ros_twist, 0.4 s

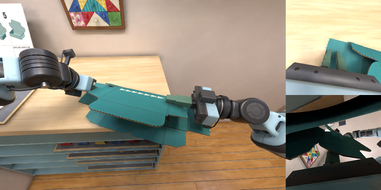R 458 -99 926, 27 96 0, -96 27 0, 0. L 583 187 868, 56 -16 -81, -27 -96 0, 16. Base. Head -3 46. Camera 231 -4 1183, 70 -4 -72, -5 -100 0

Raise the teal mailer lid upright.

right_twist: {linear: {x: 0.000, y: 0.000, z: 0.000}, angular: {x: 0.00, y: 0.00, z: 0.00}}
right_gripper: {position: 0.000}
left_twist: {linear: {x: 0.000, y: 0.000, z: 0.000}, angular: {x: 0.00, y: 0.00, z: 0.00}}
left_gripper: {position: 0.016}
cmd_vel: {linear: {x: 0.000, y: 0.000}, angular: {z: 0.000}}
head: {pan: 0.00, tilt: 0.00}
